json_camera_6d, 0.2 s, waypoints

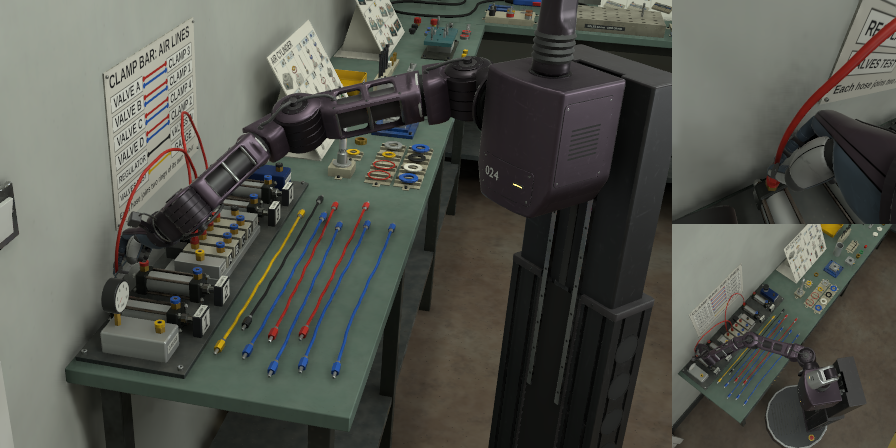R -389 86 1630, -47 87 17, -48 -41 78, 0, tips 14 30 104, 14 46 105, 6 38 53, -8 36 47, -18 35 43. Base. Camera 924, 3 -89 -45
{"arm": {"position": [-0.389, 0.086, 1.630], "rotation": [-0.741, -0.283, -0.609, -0.481, -0.410, 0.775], "gripper": 0.000, "thumb": [0.014, 0.030, 0.104], "index": [0.014, 0.046, 0.105], "middle": [0.006, 0.038, 0.053], "ring": [-0.008, 0.036, 0.047], "little": [-0.018, 0.035, 0.043]}, "base": [0.000, 0.000, 0.000]}

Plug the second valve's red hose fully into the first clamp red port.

{"arm": {"position": [-0.388, 0.083, 1.629], "rotation": [-0.740, -0.285, -0.610, -0.481, -0.410, 0.775], "gripper": 0.000, "thumb": [0.015, 0.048, 0.097], "index": [0.017, 0.031, 0.098], "middle": [0.006, 0.038, 0.053], "ring": [-0.008, 0.036, 0.047], "little": [-0.018, 0.035, 0.043]}, "base": [0.000, 0.000, -0.001]}
